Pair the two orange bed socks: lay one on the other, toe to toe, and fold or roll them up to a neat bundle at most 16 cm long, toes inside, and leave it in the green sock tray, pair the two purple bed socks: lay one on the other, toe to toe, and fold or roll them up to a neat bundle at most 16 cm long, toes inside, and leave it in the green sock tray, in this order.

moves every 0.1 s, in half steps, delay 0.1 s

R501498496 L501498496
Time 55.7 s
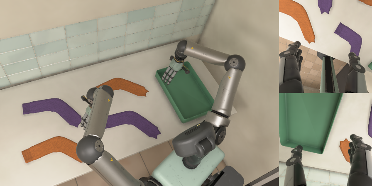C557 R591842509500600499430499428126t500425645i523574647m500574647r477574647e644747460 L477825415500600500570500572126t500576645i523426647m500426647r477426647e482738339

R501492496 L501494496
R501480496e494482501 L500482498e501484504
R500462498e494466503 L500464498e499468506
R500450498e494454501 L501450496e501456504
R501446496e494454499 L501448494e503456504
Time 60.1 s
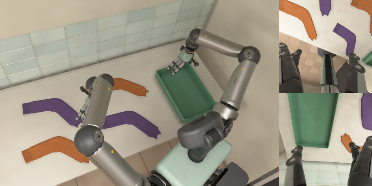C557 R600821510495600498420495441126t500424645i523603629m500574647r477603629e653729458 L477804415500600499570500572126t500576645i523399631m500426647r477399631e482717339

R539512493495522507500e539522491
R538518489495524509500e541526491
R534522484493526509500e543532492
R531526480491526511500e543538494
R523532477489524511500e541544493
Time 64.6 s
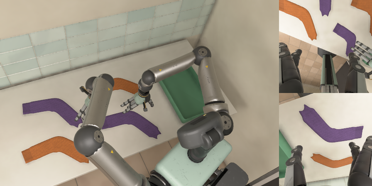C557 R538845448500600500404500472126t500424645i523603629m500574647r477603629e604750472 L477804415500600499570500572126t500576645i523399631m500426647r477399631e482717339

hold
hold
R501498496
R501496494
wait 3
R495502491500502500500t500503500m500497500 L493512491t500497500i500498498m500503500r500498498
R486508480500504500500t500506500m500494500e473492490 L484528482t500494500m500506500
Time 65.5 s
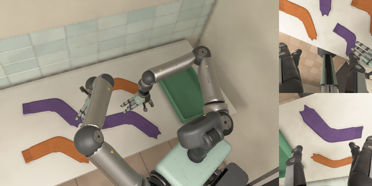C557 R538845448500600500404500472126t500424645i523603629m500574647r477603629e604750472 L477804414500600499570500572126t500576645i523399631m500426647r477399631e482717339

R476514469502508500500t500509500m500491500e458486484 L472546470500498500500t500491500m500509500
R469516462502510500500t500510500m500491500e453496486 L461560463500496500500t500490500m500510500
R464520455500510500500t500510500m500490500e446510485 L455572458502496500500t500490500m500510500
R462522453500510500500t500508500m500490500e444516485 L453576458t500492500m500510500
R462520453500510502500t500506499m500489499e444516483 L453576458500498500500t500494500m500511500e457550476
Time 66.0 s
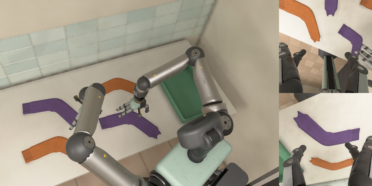C557 R531849440500600500402500479107t500437646i523603629m500561647r477603629e593749469 L469818407500600500568500573106t500563646i523400631m500439647r477400631e474723334

R464522455500510502500t500506499m500489499 L455574458500496500500t500494500m500511500e455558476
R464522455500512502500t500506500m500489500 L455576456t500494499m500511500e459558474
R464522453500512500500t500507500m500489500 L455576456500496502500t500493499m500511500e461562473
R462522453500512500500t500508500m500489500 L455576456t500492499m500511500e465562475
R462524453500510502500t500509500m500489500 L455576458502496502500t500492500m500511500e469564474
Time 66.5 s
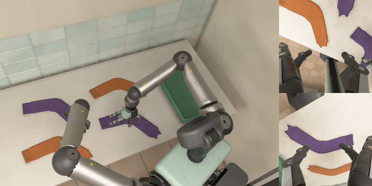C557 R521856428500600500401500490081t500445645i523603629m500544646r477603629e578753463 L456839396500600499566500575081t500554645i523400631m500456647r477400631e463738326

R464526455500510502500t500509499m500489500 L455574460t500491500m500512500e473564474
R467530457500510500500t500509500m500489500 L457572460500496500500t500491500m500512500e478560481
R467534459500510500500t500509500m500490500 L459568462t500491500m500506500e481560479
R469540460500510502500t500509500m500495500 L459570462500496502500t500491500m500505500e484556482
R469544462500510502500t500510500m500496500 L461566463t500490500m500504500e489548489
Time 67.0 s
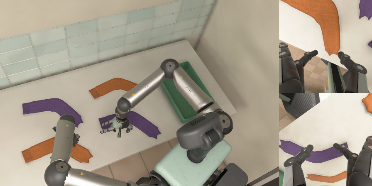C557 R510864416500600500400500500053t500457645i523603629m500528646r477603629e565760455 L443860385500600500564500577053t500542645i523400631m500472647r477400631e456754319

R472544464500510502500t500511500 L464560467t500489500e493538493
R478538471500508502500t500512500 L473548472502498500500t500488500
R486528480t500507498i500498501m500488497r500498501 L482532482t500493499i500499499m500512497r500499499
R495514491500502500500t500501500i500499500m500499500r500499500 L493514491t500499500i500497498m500501500r500497498e498520500
Rt500502500m500502501 L500502498t500498500m500498500
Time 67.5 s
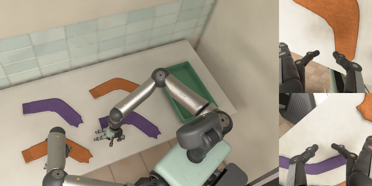C557 R503875407499600500400499507032t500472645i523602630m500522646r477602630e556769447 L434875376500600500562500578033t500528645i523400632m500478646r477400632e453763315

Ri500502499r500502499 Lt500498500
Rt500503500i500501500r500501500
Lt500498500
hold
L504496499
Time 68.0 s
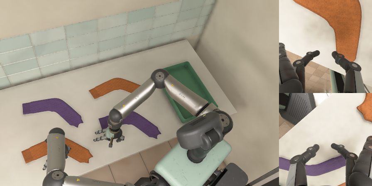C557 R503875407499600500400499507032t500474645i523603629m500523647r477603629e556769447 L434876376500600500563500578032t500526645i523398629m500476646r477398629e453765314

R504498503
L504496501
hold
hold
hold
B500502499
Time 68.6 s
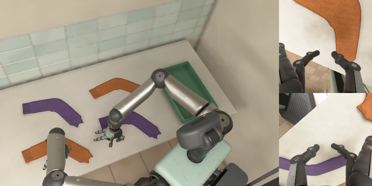C557 R503875407499600500400499507031t500474645i523602629m500523647r477602629e556769447 L434875376500600500563500578032t500526645i523397629m500476646r477397629e453765314

B500509495
B501518489
B502528484
B502536479
R499500496 B502544475
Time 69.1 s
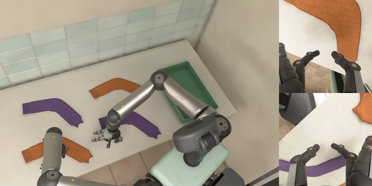C557 R499875405499600500401499511031t500474645i523602629m500523647r477602629e554769443 L429875376500600500565500576032t500526645i523397629m500476646r477397629e447765314

B503551471
B504557467
B504559465
B504563464
B505564463
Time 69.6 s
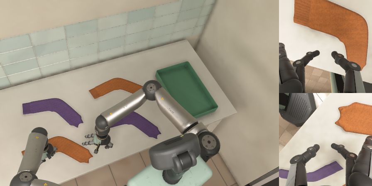C557 R485875396499600500403499523031t500474645i523602629m500523647r477602629e545769429 L412875376500600500574500567032t500526645i523397629m500476646r477397629e425765312

B505564463
B504562464
B504559465
B504555468
B503549472
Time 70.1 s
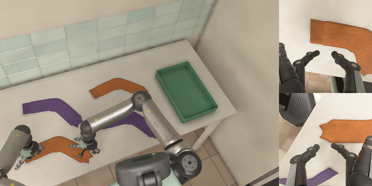C557 R469875388500600500407500536031t500474645i523602629m500523647r477602629e532769413 L394875379500600500582500557032t500526645i523397629m500476646r477397629e397765314

B502542476
B502533480
B501525485
B501516491
hold
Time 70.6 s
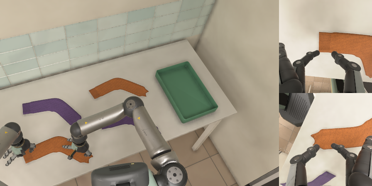C557 R459875385500600500410500543031t500474645i523602629m500523647r477602629e524769404 L383875381500600500586500550032t500526645i523397629m500476646r477397629e380764316

hold
hold
hold
hold
hold
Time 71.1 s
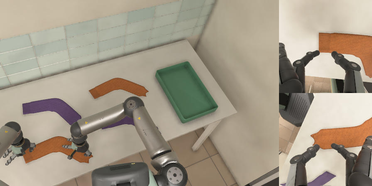C557 R459875385499600500410499543031t500474645i523602629m500523647r477602629e523769404 L383875382500600500587500550032t500526645i523397629m500476646r477397629e379764317

hold
hold
hold
hold
R504514501 L504514503
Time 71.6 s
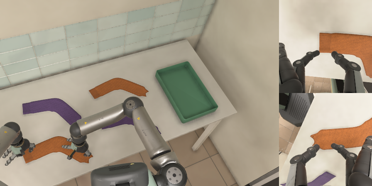C557 R459875385499600500410499543031t500474645i523602629m500523647r477602629e522769403 L383875381500600500586500550032t500526645i523397629m500476646r477397629e379765317

R508532503 L505530507
R509548505500502500500 L509548511500502502500
R511554508 L510554515
R509548505 L509546511
R506534503 L505530505500500500500
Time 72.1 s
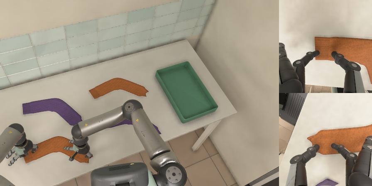C557 R460886386500600500410500544031t500474645i523602629m500523647r477602629e522776403 L384886384499600500587501549032t500526645i523397629m500476646r477397629e381770322

R502516498m500501500 L504514499
hold
R504516499m500502501 L500508498
Rt500499501
Rt500501500m500498500 Lt500501501
R504514499t500504500i500498502m500493499r500498502 Lt500502501m500499501
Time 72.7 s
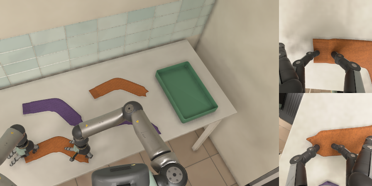C557 R460887387499600500410499544030t500475644i523602629m500523646r477602629e522778403 L385888385500600500587500549031t500525645i523397629m500476646r477397629e382773323

R504510499t500507499i500494505m500488497r500494505
R502506498i500492506r500492506
R500504500i500493505m500495499r500493505
Ri500494505m500500501r500494505
Rt500500501i500493504m500502502r500493504
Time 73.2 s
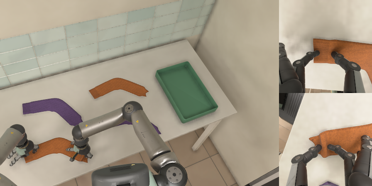C557 R460888386500600500410500544014t500481643i523594636m500513643r477594636e522778403 L385888385500600500587500549031t500525645i523397629m500476646r477397629e382773323

Ri500495503m500503502r500495503 Lt500503501m500499502
Rt500501501i500500499m500499500r500500499 Lt500500501m500500501
R500504502t500510498i500502499m500486495r500502499 L504508499t500496500m500504500
R498504502t500519492i500499501m500473485r500499501 L506508501t500495500m500505500
R496502501t500524489i500495503m500468480r500495503 L508508501t500495500
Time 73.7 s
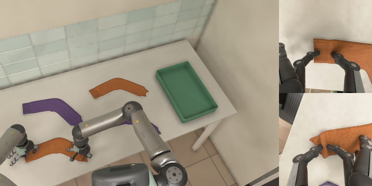C557 R460888387500600500410500544002t500486642i523590638m500506642r477590638e522778403 L385888385500600500587500549027t500523645i523397629m500478646r477397629e382773323

R496500501t500522489i500493504m500472482r500493504 L506508499t500496500m500504500
R496502503i500493504r500493504 L506508499t500496501m500504501
R496502501i500493503r500493503 L506506499t500496501
R496502501m500471482 L506506499t500496501m500504501
R496502501i500496502r500496502e491494495 L506508499t500496500m500504500
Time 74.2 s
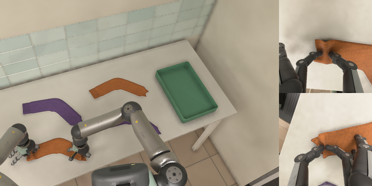C557 R459888387500600500410500544000t500488642i523580644m500506642r477580644e521778403 L386888386500600500587500549014t500517645i523397629m500485646r477397629e383773324

R496502501e493494495 L506508499t500495500m500505500
R496502503t500522489e494502497 L506508499t500496500m500504500
Rm500471481 L506508499t500496500m500504500
R498502502 L504506497t500497501m500504501
R498502502m500470481 L504506497t500497501
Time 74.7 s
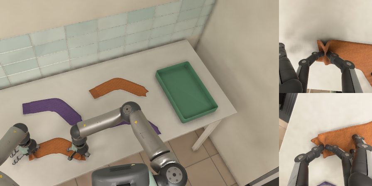C557 R457888388499600500410499544000t500488642i523578645m500506642r477578645e520777402 L388888387500600500587500549002t500510644i523397629m500491646r477397629e383773325

L503508496t500496500m500504500
Lt500495498m500508497
Rt500523488m500470480 Lt500485492i500505504m500524487r500505504
Lt500475485i500506505m500537475r500506505
Lt500473483i500506505m500541471r500506505
Li500506505r500506505
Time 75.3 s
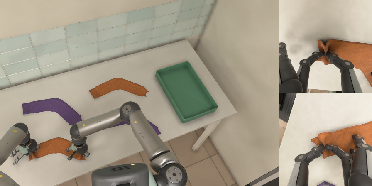C557 R457888388500600500410500544000t500488642i523578645m500506642r477578645e520777402 L388888387500600500587500549000t500509645i523401632m500492646r477401632e383773325

R502500500 L503504496i500506505r500506505
R504486503 L504490499i500507505r500507505
R505466505 L506470503i500507504r500507504
R509442509m500469480 L511442509i500506504r500506504
R512426514 L514422514498502502500i500507504r500507504
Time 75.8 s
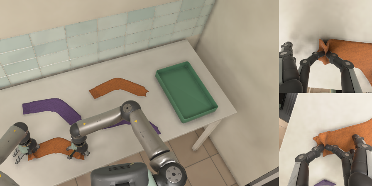C557 R457885389500600500410500544000t500489643i523578645m500506643r477578645e521775403 L388886387500600500587500549000t500509645i523411639m500492646r477411639e383772325

R517420520t500523487 L519416521i500507504r500507504
R521418527m500469479e529444510 L522416529i500504502r500504502
R524422533500500500500t500524487e531444508 L524420535i500503501r500503501
R523424537 L525424538i500502501r500502501
R522440531 L524440531i500503501r500503501
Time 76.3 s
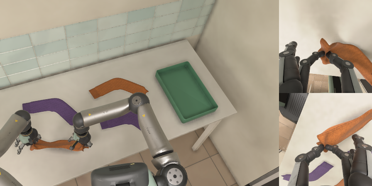C557 R461864396499600501410499544000t500488643i523578645m500506643r477578645e529761406 L393865394499600499587501549000t500509645i523419644m500492646r477419644e386760327

R517458520500500500500 L519456523i500503501r500503501
R509478509m500468479 L509478509
R504492503 L504492503
hold
hold
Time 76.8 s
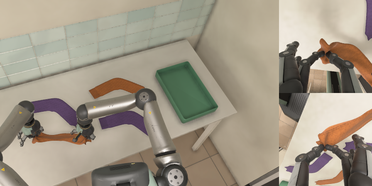C557 R465855401499600501410499544000t500489643i523578645m500506643r477578645e534756407 L396855399499600499587501549000t500509645i523422645m500492646r477422645e389756331

hold
hold
hold
Rm500468478
B501499500
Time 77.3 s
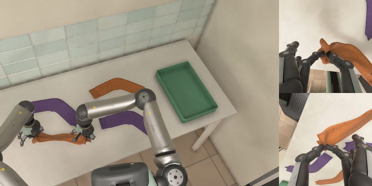C557 R465855401499600501410499544000t500488643i523578645m500506643r477578645e534756407 L396855400499600499587501549000t500509645i523422645m500492646r477422645e389756331

B505494500
L502498498 B512486500
B520478499
B527470499
B532464498
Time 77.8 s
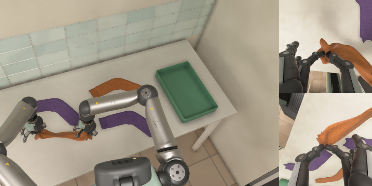C557 R468855409499600501410499544000t500489643i523578645m500505643r477578645e537756413 L400855408499600499587501549000t500509645i523422645m500492646r477422645e393756338

B536458498
B540454498
B543451499
B544450498
B544450498
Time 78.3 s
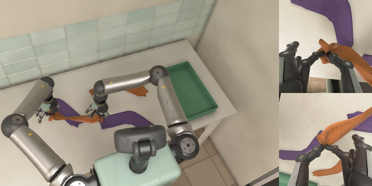C557 R482855439499600501410499544000t500489643i523578645m500505643r477578645e551756441 L414855438499600499588501548000t500509645i523422645m500492646r477422645e405756366

B544450498
B541453498
B537457498
B533463499
B527469499
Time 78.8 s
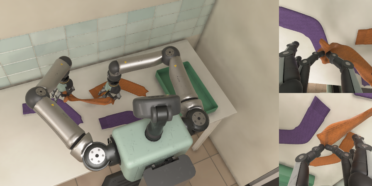C557 R498855470499600500411499545000t500489643i523578645m500506643r477578645e566756472 L429855470499600499588502547000t500509645i523422645m500492646r477422645e420756398

B520477499
B514484499
B507492500
hold
hold
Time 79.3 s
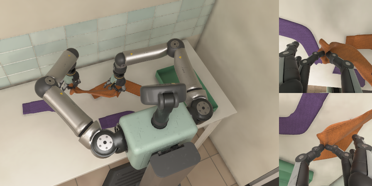C557 R503855482499600500411499545000t500489643i523578645m500506643r477578645e573756486 L435855481499600499588502547000t500509645i523422645m500492646r477422645e426756412

hold
hold
hold
hold
hold
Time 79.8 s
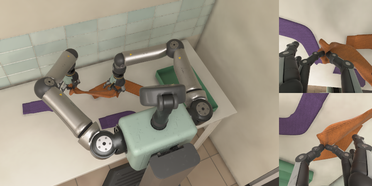C557 R503855481499600501411499545000t500489643i523578645m500506643r477578645e572756486 L434855481499600499588501547000t500509645i523422645m500492646r477422645e426756412

hold
hold
hold
hold
hold
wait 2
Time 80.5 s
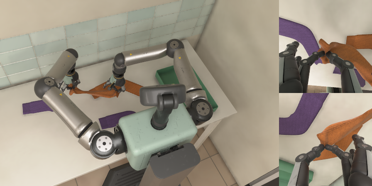C557 R503855481499600501411499545000t500489643i523578645m500506643r477578645e572756486 L434855481499600499588501547000t500509645i523422645m500492646r477422645e426756412

R515498512 L513498510502500500500
R528498530500498500500 L527498526504498501500
R546500552500496502500 L543498544506496501500
R557500570500496502500 L557496560506496501500
R566498579502496502500 L564496569508494501500
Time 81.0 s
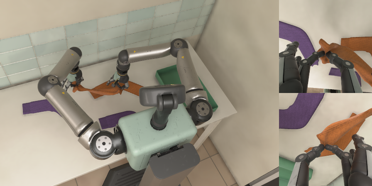C557 R509855489499600500410499544000t500489643i523578645m500506643r477578645e578756487 L440855488499600502587500549000t500509645i523422645m500492646r477422645e429757416

R570498582502494500500e555494509 L565496571510494501500
R568498582502494500500e550490505 L564498569510494501500
R566498579502496500500 L564498567510494501500
R567500577500496500500 L562500567510496501500
R565504575500496502500 L560502564512496502500
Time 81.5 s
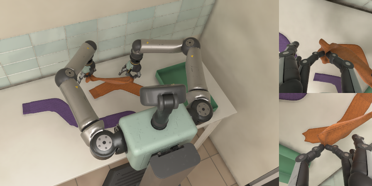C557 R527855512498600501408498540000t500489643i523578645m500506643r477578645e593754490 L457855508498599510584497553000t500509645i523422645m500492646r477422645e444760429

R560512566502496500500 L555510556514496502500
R553520555502496500500 L548518547516496500500
R542528532502496500500e510514503 L541530526512496500500
R537538509 L534538502504498499500
R523542479 L523542477492498497500
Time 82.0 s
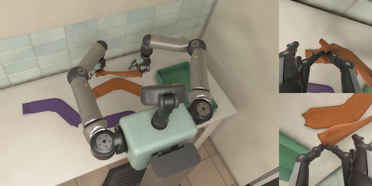C557 R541861527497600501407497536000t500489643i523578645m500506643r477578645e602757490 L471861520497598520583492556000t500509645i523422645m500492646r477422645e456765436

R514546455 L512546457482500498500
R507544448 L507546450480500497500
R505544448 L505544450480500497500
R500542456 L502544454484500498500
R499544460 L497544459490500499500
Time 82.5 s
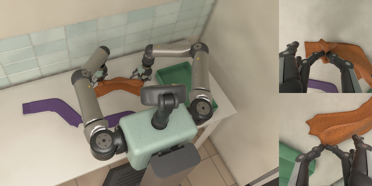C557 R544873516497600502407497536000t500489643i523578645m500506643r477578645e607763491 L474873510499600504582499557000t500509645i523422645m500492646r477422645e459772438

R499544464e488522502 L495544463494500499500
R496540467 L494542467496500499500
R493536473 L496538471
R495532477 L495530477
R498516488 L498516486
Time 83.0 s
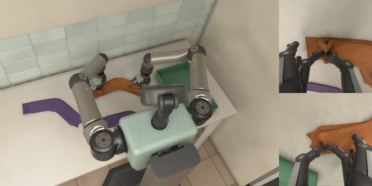C557 R543885508497600501407497536000t500489643i523578645m500506643r477578645e606769492 L473885501499600500582501557000t500509645i523422645m500492646r477422645e456778437

hold
R501498496
hold
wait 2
L499498496
R498498498 L497498496
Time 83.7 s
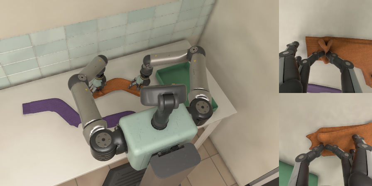C557 R543886507497600501407496536000t500489643i523578645m500506643r477578645e606771492 L473886500499600500582501557000t500509645i523422645m500492646r477422645e455779436

hold
hold
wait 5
R498498498t500522488i500501499m500470481r500501499 L497498496t500475485i500499499m500537474r500499499
Rt500509495i500510495m500486492r500510495 L495496493t500489493i500490495m500521487r500490495
R496498499t500490500i500514492m500511501r500514492 L493496491t500510499i500483491m500494498r500483491
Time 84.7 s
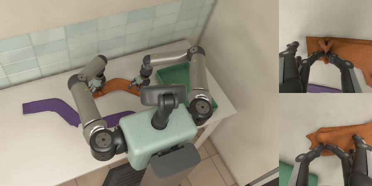C557 R543886507497600501407496536000t500489643i523578645m500506643r477578645e605771492 L472886500499600500582501557000t500509645i523422645m500492646r477422645e455779436

Rt500480502i500518489m500524503r500518489 L493496491t500520500i500481488m500480500r500481488
R496498497t500478502i500515489m500527503r500515489 L491494493t500522501i500486490m500477501r500486490
R496496497t500485501i500511491m500517502r500511491 L493492493t500515501i500490492m500483502r500490492
Rt500494501m500506501 L493484493t500506501m500494501
L493472493t500501500
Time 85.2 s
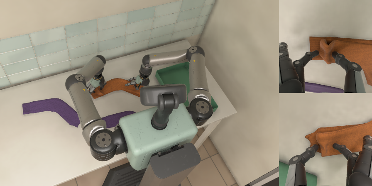C557 R542886507497600501407496536044t500469645i523600631m500530646r477600631e604771492 L470885498499600500582501557040t500529645i523399630m500471646r477399630e452777435

R500498498 L491456491m500501500
R500498498498500498500 L489448489
L489452491
L491464491
L497480494
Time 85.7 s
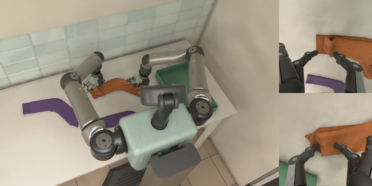C557 R542886507498600500407498536044t500468645i523602629m500530647r477602629e604771492 L468875497499600500582501557040t500529645i523397629m500472646r477397629e447771432

hold
hold
hold
R500508498
R500514498502500502500
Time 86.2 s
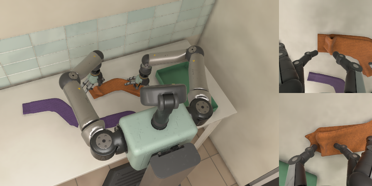C557 R542886507498600500407498536044t500468645i523602629m500530647r477602629e604771492 L468873497499600500582501557040t500529645i523397629m500472646r477397629e447770432

R500510498
hold
Rt500500499
hold
Rt500502500m500498500
R503506496t500504500m500495500
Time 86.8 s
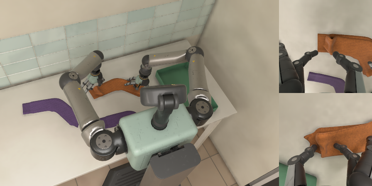C557 R542887507497600501407497536044t500468644i523602629m500530646r477602629e604772492 L467873497499600500582501557040t500529645i523397629m500472646r477397629e447770432

hold
Rt500504500
Rt500504500m500496500
Rt500504500m500496500
Rt500504500m500496500
Rt500504500m500496500
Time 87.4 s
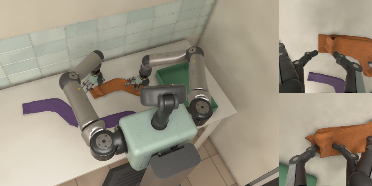C557 R542887507497600501407497536034t500473644i523602629m500525646r477602629e604772492 L467873497499600500582501557040t500529645i523397629m500472646r477397629e447770432

Rt500504500m500496500
Rt500504500m500496500
Rt500504501m500496501
Rm500496501
Rt500504500m500496500
Rt500505500m500495500
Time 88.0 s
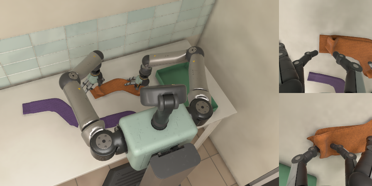C557 R542887507497600501407496536024t500478645i523602629m500520647r477602629e604772492 L467873497499600500582501557040t500529645i523397629m500472646r477397629e447770432

Rt500505500m500495500
Rt500504500
Rt500504500m500496500
Rt500504500m500496500
Rt500504500m500496500
